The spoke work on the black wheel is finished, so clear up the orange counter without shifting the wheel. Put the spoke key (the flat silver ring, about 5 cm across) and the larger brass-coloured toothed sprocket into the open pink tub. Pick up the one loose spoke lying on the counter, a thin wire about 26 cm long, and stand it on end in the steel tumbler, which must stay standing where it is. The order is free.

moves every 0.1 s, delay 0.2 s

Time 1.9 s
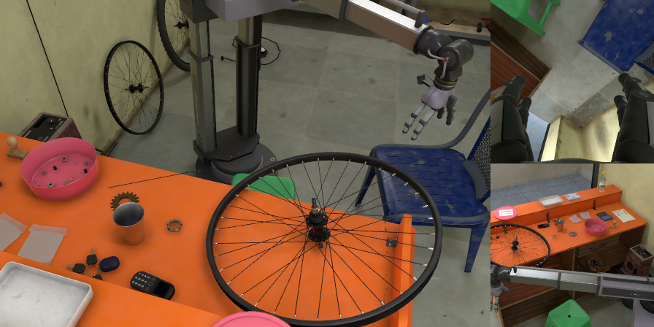C544 R645712513500600500587500549126t518426647i518574647m482574647r482426647e629651533

hold
R500497500
R500490500e500490500
R500482500e500483500
R500476500e500479500
R500474500e500478500
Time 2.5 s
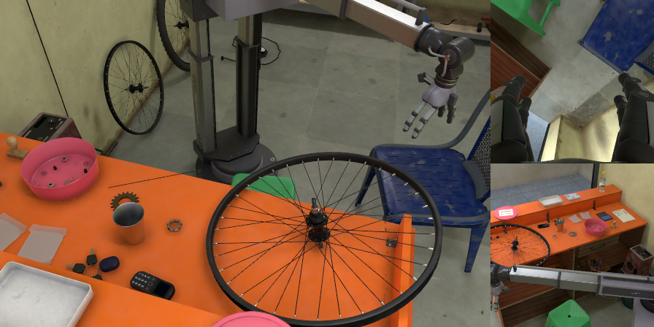C544 R645707513500600500587500549126t518426647i518574647m482574647r482426647e629647533

R500476500e500478500
R500482500e500482500
hold
hold
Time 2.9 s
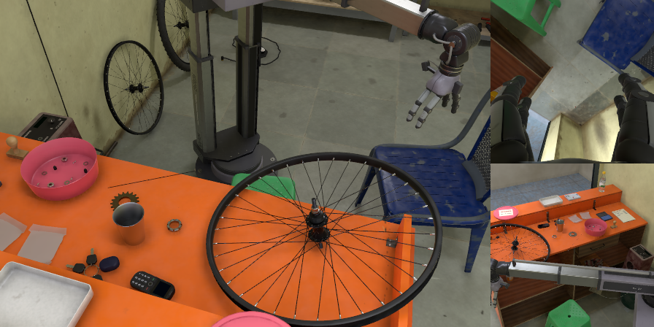C544 R644699513500600500587500549126t518426647i518574647m482574647r482426647e629637533

hold
R498500499t500505500i500495500m500495500r500505500
R496500498t500511500i500489500m500489500r500511500
R493500497t500511500i500489500m500489500r500511500
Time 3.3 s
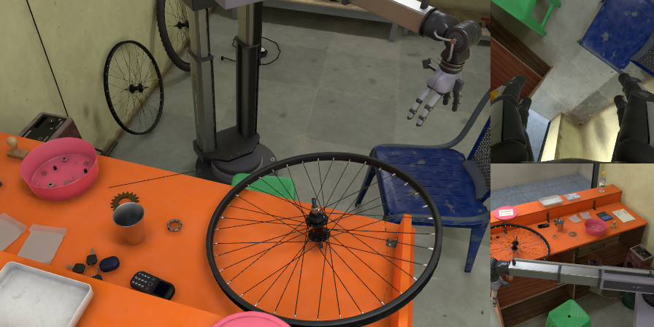C544 R644699513500600500587500549125t518429647i518570647m482570647r482430647e629637533

R490500496t500509499i500489499m500489499r500511499
R486500494t500507500i500489500m500489500r500511500
R483500493500501500500t500505500i500489500m500489500r500511500
R479500491t500506500i500488500m500488500r500512500
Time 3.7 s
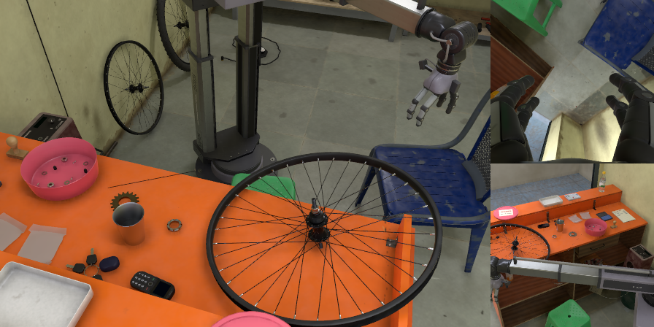C544 R639699511500600500587500549098t518442647i518556647m482556647r482444647e625637531

R475500490t500507500i500489500m500489500r500511500
R470500488500501500500t500508500i500489500m500489500r500511500
R468500487t500508500i500489500m500489500r500511500
R464500485t500508500i500495500m500495500r500505500
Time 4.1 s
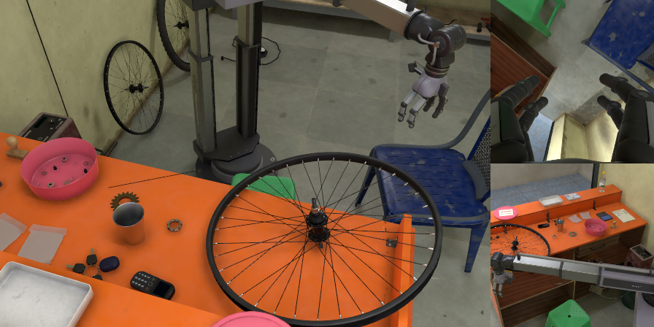C544 R629699507500600500588500548079t518449647i518544647m482544647r482456647e615637527

R460500483500501500500t500509500i500495500m500495500r500505500
R456500482t500509500
R454500481500501500500t500502500i500492499m500492499r500508499
R454500480500501501500t500513498i500477495m500477495r500523495
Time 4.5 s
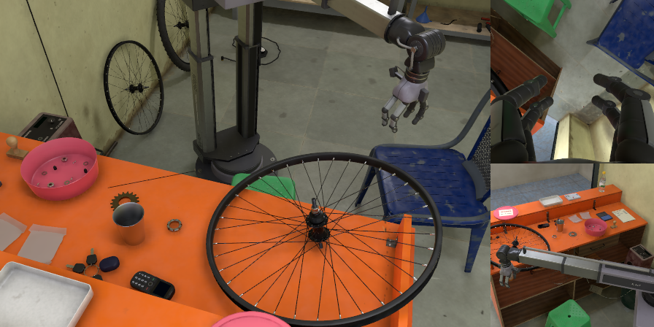C544 R612699500501600500588499547061t518460647i518537647m482537647r482463647e599637521

R453500480500502501500t500501500i500499500m500499500r500501500
R454500481t500501500i500507501m500507501r500493501
R453500481
R453500481500501500500
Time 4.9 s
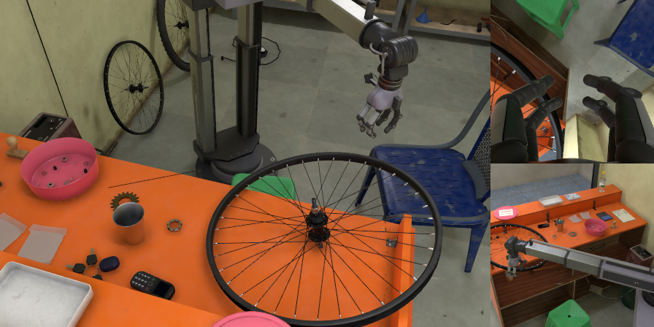C544 R590699490500600500589500545052t518464646i518532646m482532646r482468646e582637514

R453500481
R455500481499502500500
R454500480
R453500480500501501500
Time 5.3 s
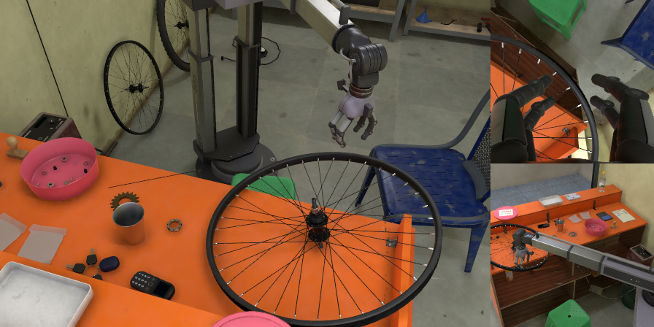C544 R572699483501600500590499543055t518464646i518535647m482535647r482465647e564637506

R454500480500501501500
R455500480
R453500480500501500500
R452500481500502500500
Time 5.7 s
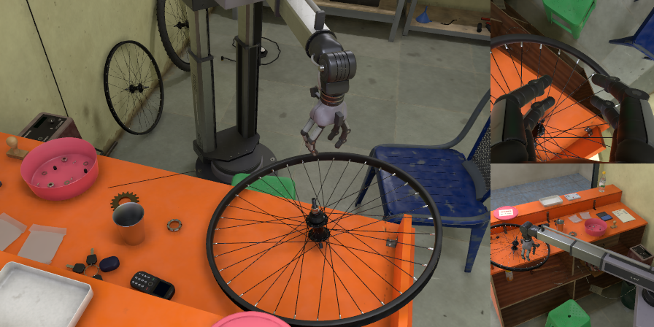C544 R552699474500600500591500542055t518464646i518535647m482535647r482465647e546637498

R454500482
R455500481500501501500
R455500480500501501500
R455500481500502500500
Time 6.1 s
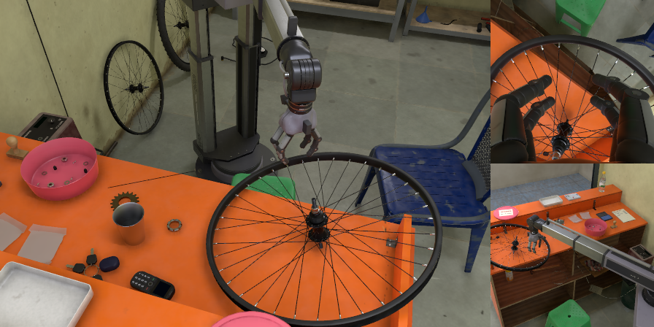C544 R529699464500600500592500540055t518464646i518535647m482535647r482465647e528637490

R455500481
R454499481
R454500480500501501500
R453500480
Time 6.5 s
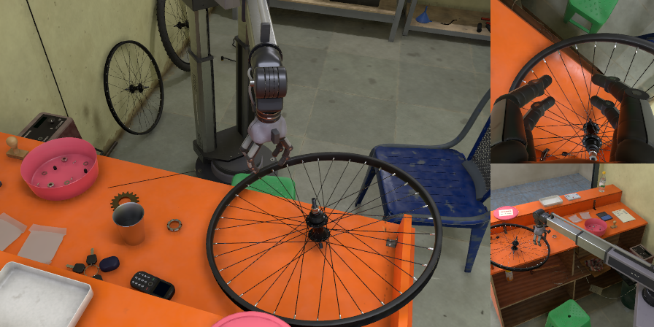C544 R509699456500600500592499538055t518464646i518535647m482535647r482465647e510637481

R455500481500502500500
R454500481
R454500481
R456500482499501500500
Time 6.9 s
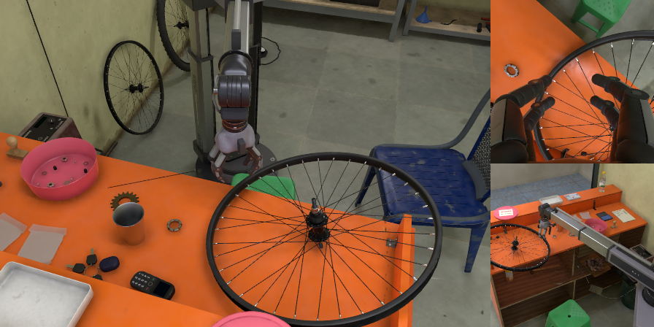C544 R492699448500600501593499536055t518464646i518536647m482535647r482465647e492637473

R459500484
R462500485500501501500
R466500485500501501500
R471500487500501500500
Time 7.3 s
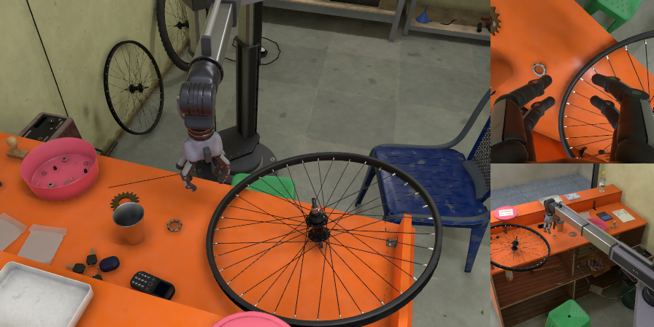C544 R474699441500600500594500535055t518464646i518536647m482535647r482465647e476637465

R473500489500501500500
R477500491
R480500491
R485500493
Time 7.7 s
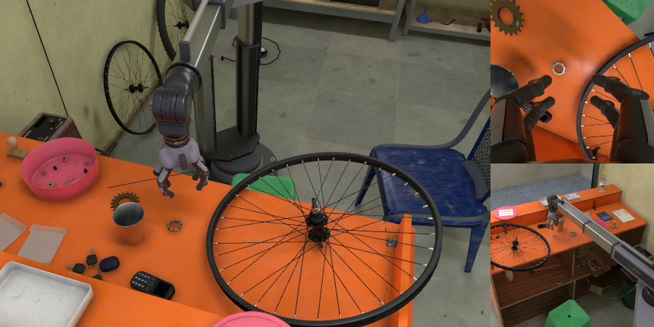C544 R462699436500600500594500534055t518464646i518536647m482536647r482465647e465637460

R488500495
R492500497500501500500
R495500498
hold
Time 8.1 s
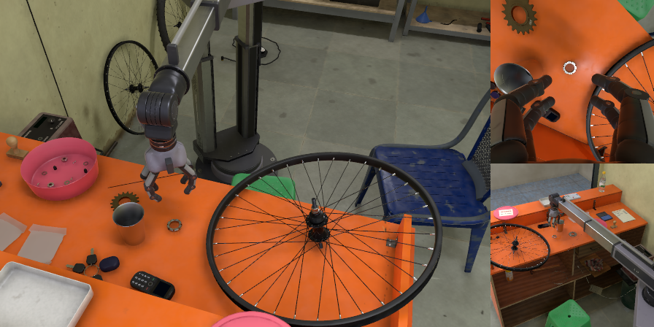C544 R456699433500600500594500534055t518464646i518536647m482536647r482465647e460637458

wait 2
R500501500
R500506500e500506500
R500513500e500513500
R500520500e500519500
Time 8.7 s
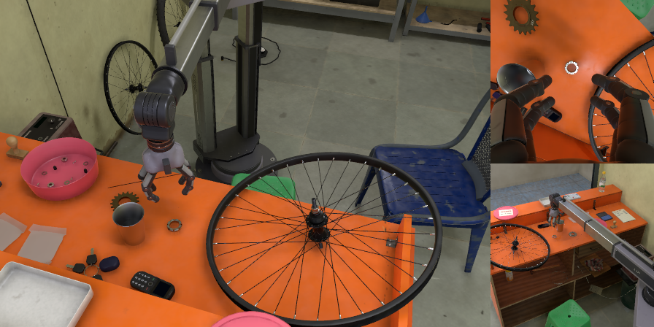C544 R456699433500600500594500533055t518464646i518536647m482536647r482465647e460638457

R500526500e500522500
R500529500e500522500
R500529500e500522500
R500529500e500522500
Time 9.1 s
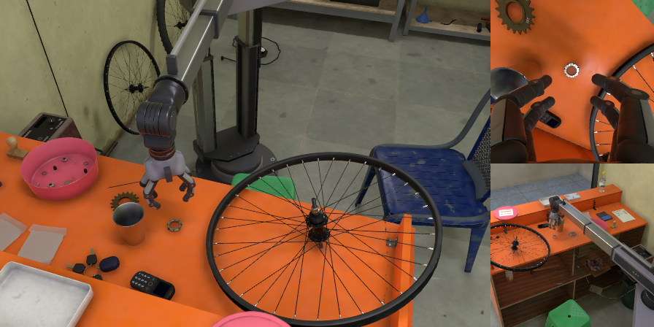C544 R456708433500600500594500533055t518464646i518536647m482536647r482465647e460647457

R500529500e500522500
R500528500e500521500
R500529500e500522500
R500528500e500522500
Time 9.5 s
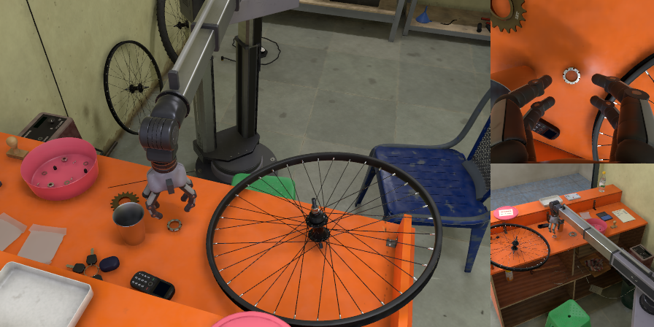C544 R456719433500600500594500533055t518464646i518536647m482536647r482465647e460658457

R500525500e500522500
R500520500e500520500
R500511500e500511500
hold
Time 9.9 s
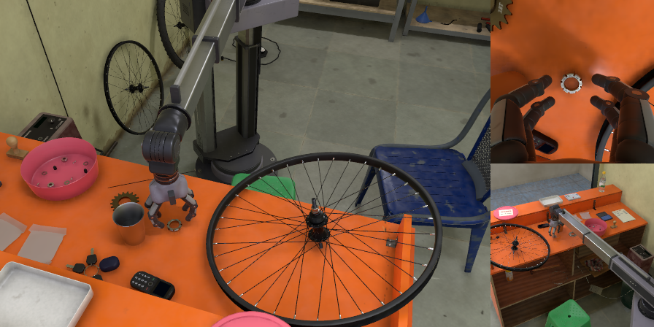C544 R456729433500600500594500533055t518464646i518536647m482536647r482465647e460667457

hold
hold
R500501500
R500502500
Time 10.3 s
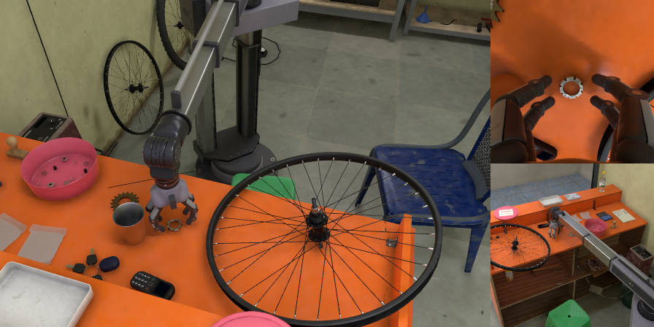C544 R456729433500600500594500533055t518464646i518536647m482536647r482465647e460668457

R500503500
R500504500
R500504500
R500504500
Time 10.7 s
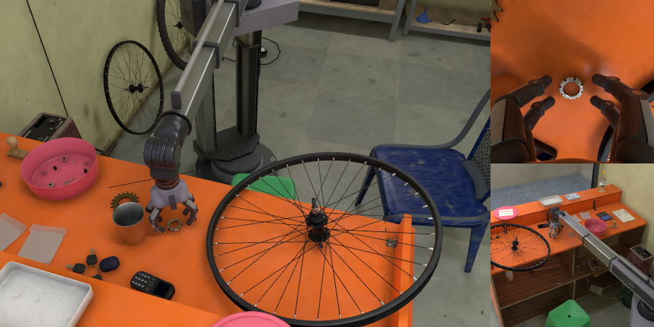C544 R456730433500600500594500533055t518464646i518536647m482536647r482465647e460669457

R500504500
R500503500
R500502500
hold
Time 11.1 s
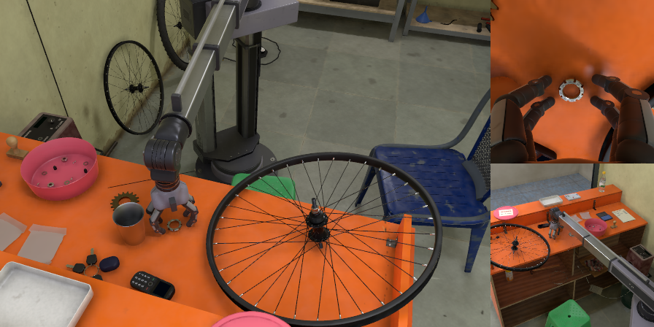C544 R456732433500600500594500533055t518464646i518536647m482536647r482465647e460670457

hold
R499500499t500501500i500499500m500499500r500501500
R498500498t500505500i500495500m500495500r500505500
R499500498
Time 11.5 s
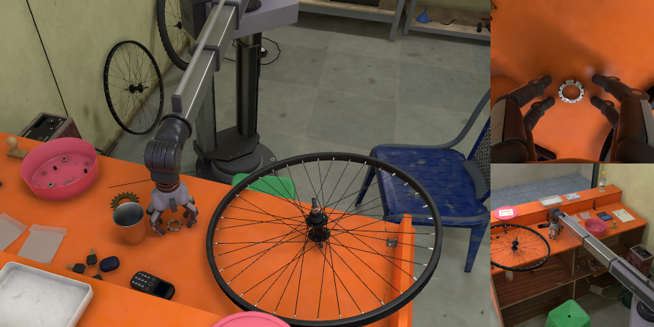C544 R456732433500600500594500533055t518465646i518535647m482535647r482465647e460671457

Rt500505500i500495500m500495500r500505500
Rt500505500i500495500m500495500r500505500
Rt500505500i500495500m500495500r500505500
Rt500505500i500495500m500495500r500505500
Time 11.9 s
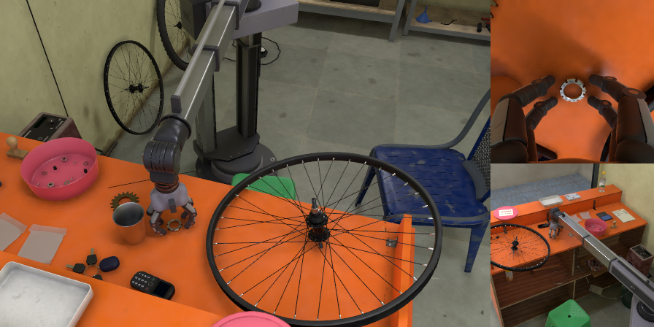C544 R455732432500600500594500533042t518472647i518529647m482529647r482471647e460671457

Rt500505500i500495500m500495500r500505500
Rt500505500i500495500m500495500r500505500
Rt500505500i500495500m500495500r500505500
Rt500505500i500495500m500495500r500505500
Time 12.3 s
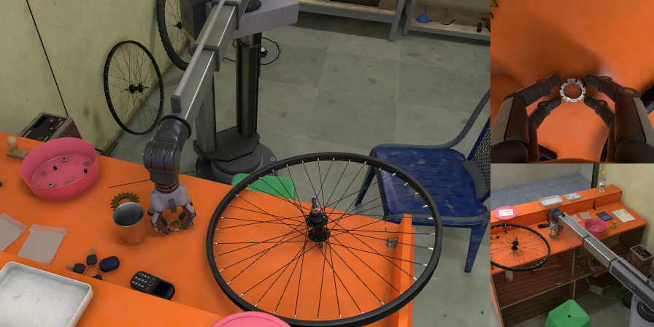C544 R455732432500600500594500533031t518477646i518524647m482524647r482476647e460671457

Rt500505500i500495500m500495500r500505500
Rt500505500i500495500m500499500r500505500
Rt500501500i500499500m500498500r500501500
Rt500505498i500492497m500491497r500509497
Rt500510496i500484494m500482494r500516494
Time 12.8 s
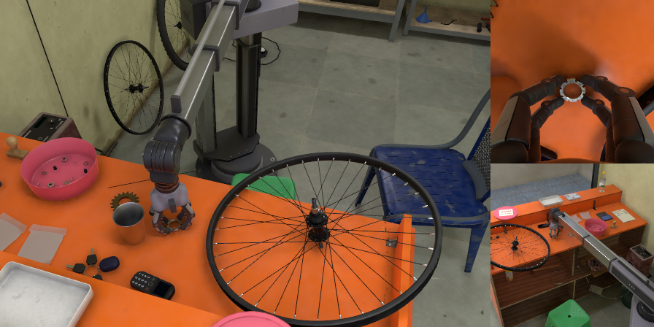C544 R455732432500600500594500533022t518482647i518520647m482521647r482480647e460671457

Rt500514494i500480491m500478491r500521491
hold
Ri500482493m500481492
Ri500483493
hold
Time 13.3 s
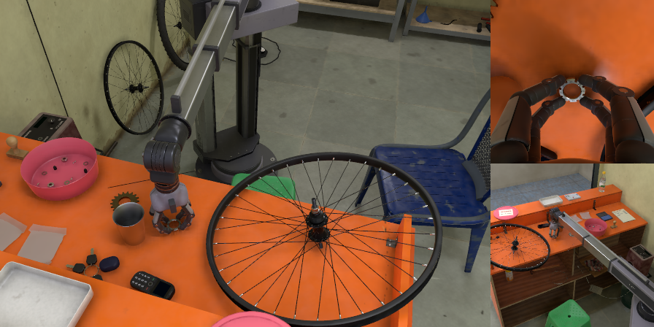C544 R456732432500600500594500533017t519484646i518517646m482518646r482481646e460671457

hold
R500498500
R500493500e500493500
R500485500e500486500
R500478500e500480500
R500473500e500478500
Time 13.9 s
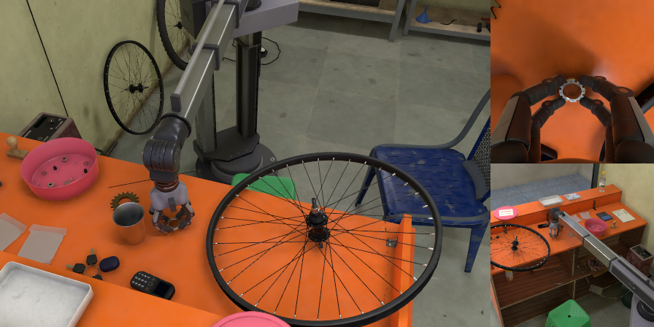C544 R456729432500600500594500533017t519484646i518517646m482518646r482481646e460668457

R500470500e500477501
R500471500e500478501
R500471500e500478501
R500471500e500478501
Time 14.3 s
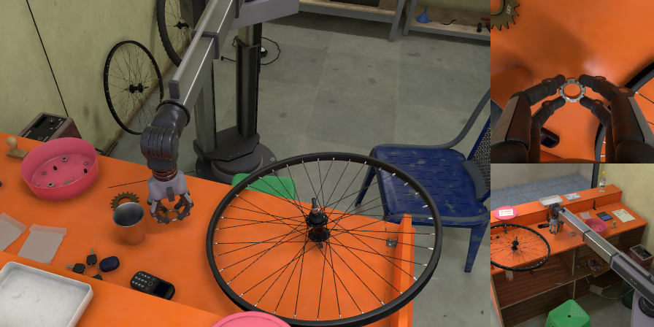C544 R456718432500600500594500533017t519484646i518517646m482518646r482481646e460657457

R500472500e500478501
R500473500e500478501
R500476500e500478501
R500483500e500483501
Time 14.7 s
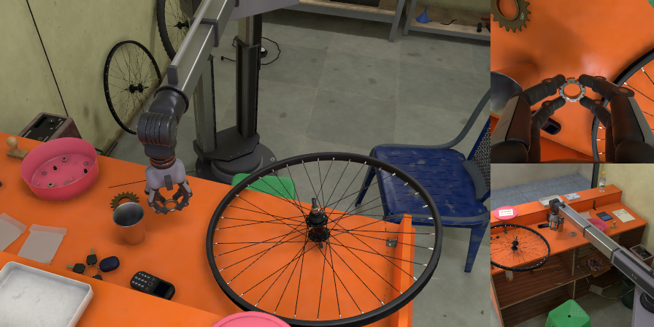C544 R456708432500600500594500533017t519484646i518517646m482518646r482481646e460647457

hold
hold
R498501501
R495500503
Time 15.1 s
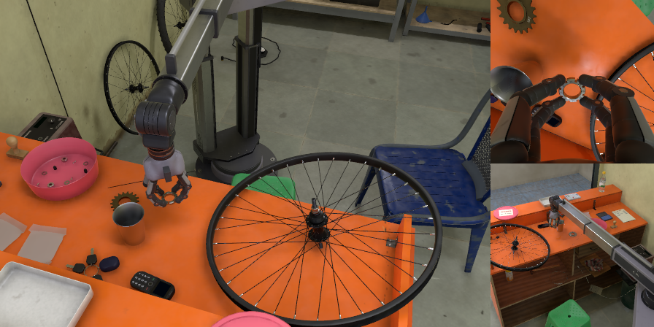C544 R455705432500600500594500533017t519484646i518517646m482518646r482481646e460643457

R491500507500499500500
R488500509
R483500513500498500500
R478500516
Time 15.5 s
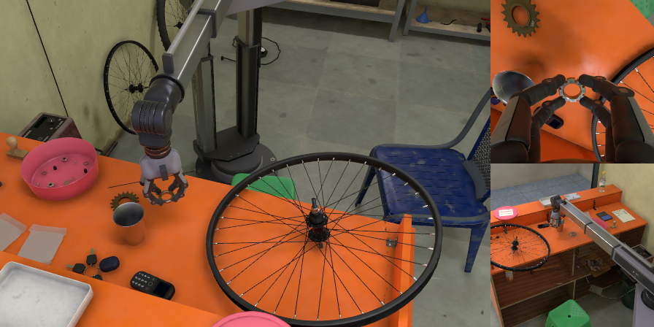C544 R452705435500600500594500534017t519484646i518517646m482518646r482481646e456643459

R472500518500498500500
R469500519500498500500
R467500520500498500500
R466500520500497500500
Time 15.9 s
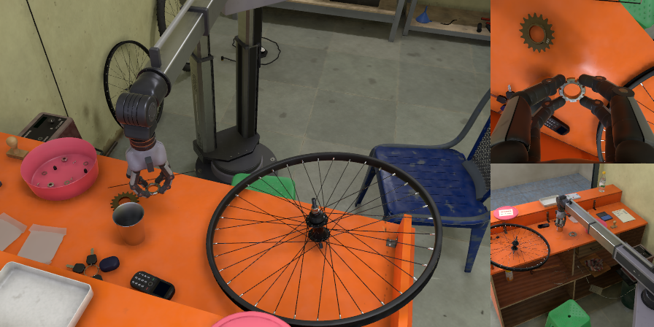C544 R439705443500600500593500537017t519484646i518517646m482518646r482481646e446643466

R465500519
R465500517500498501500
R464500517500497501500
R461500517
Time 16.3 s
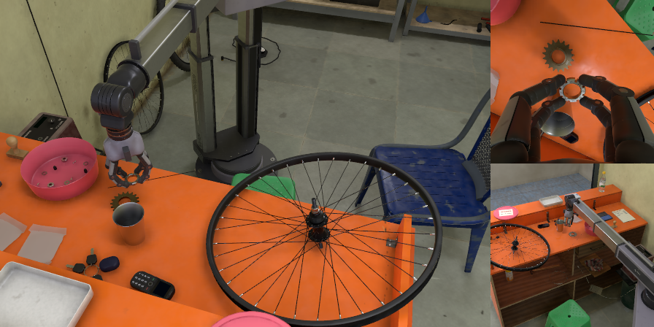C544 R425705450500600500592500540017t519484646i518517646m482518646r482481646e433643474

R460500517500498500500
R460500516500497500500t499512495i501483494m501481493r501520492
R458500516
R457500515500498500500
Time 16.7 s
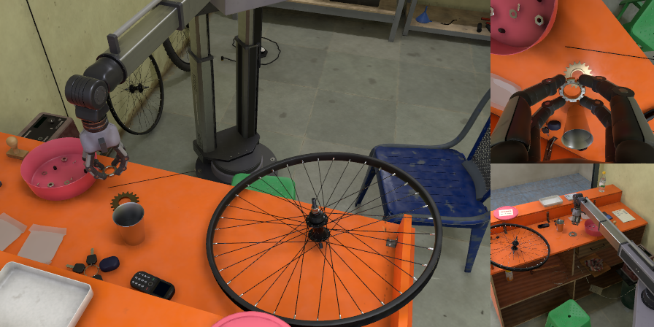C544 R408705458500600500590500544017t519484646i518517646m482518646r482481646e417643481

R456500515500497500500
R456500514
R461500512500498501500
R463500511501498501500
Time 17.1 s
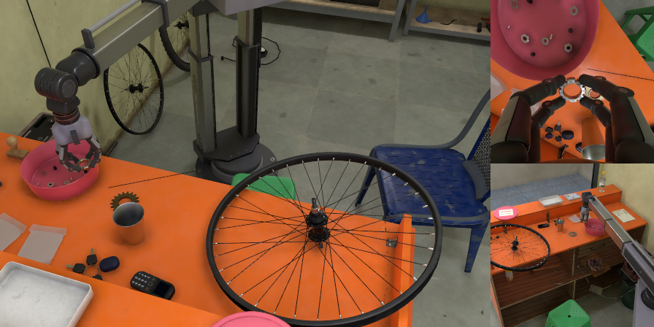C544 R390705464500600500588500547018t519484646i518517646m482519646r482482646e400643486

R471500508
R477500506500499500500
R485500503i501483493m501481492r501520492
R491500502
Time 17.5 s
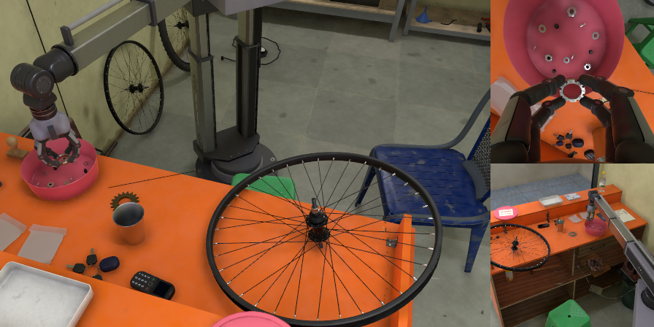C544 R376705467500600500587500549018t519484646i518517646m482519646r482482646e388643489

R495500501i501483493m501481492r501520492
Ri501483493m501481492r501520492
Ri501483493m501481492r501520492
Ri501483493m501481492r501520492
